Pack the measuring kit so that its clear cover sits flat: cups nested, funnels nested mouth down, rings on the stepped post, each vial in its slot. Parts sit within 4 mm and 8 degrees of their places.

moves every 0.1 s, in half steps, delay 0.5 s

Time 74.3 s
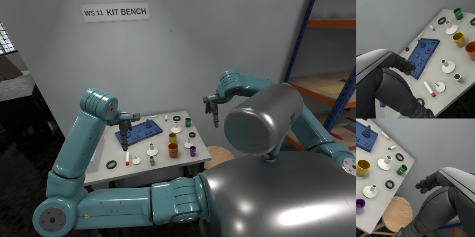C532 R534595399500600500486500599096t515488623i521606624m504606625e603572395 L448593366501600500515500401096t515512623i521394624m504394625e424599303

hold
B501504499
B503515496
B505529493
B507542490
B509551487
B510556485
B510557485
B510554487
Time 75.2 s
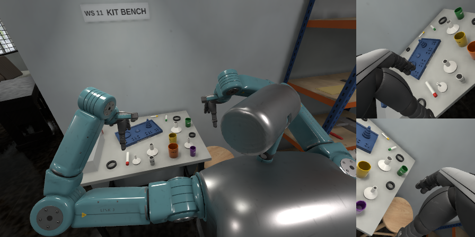C532 R529595399500600500487500599096t515488623i521606624m504606625e598572395 L443592368500600500514500401096t515512623i521394624m504394625e418599305

B509547488
B507536490
B504523494
B502510498
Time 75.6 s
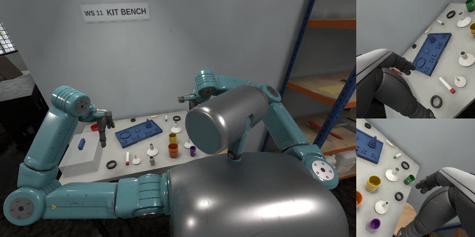C532 R509595402500600500491500600096t515488623i521606624m504606625e578572394 L422593374501600500510500400096t515512623i521394624m504394625e394599312

hold
hold
hold
hold
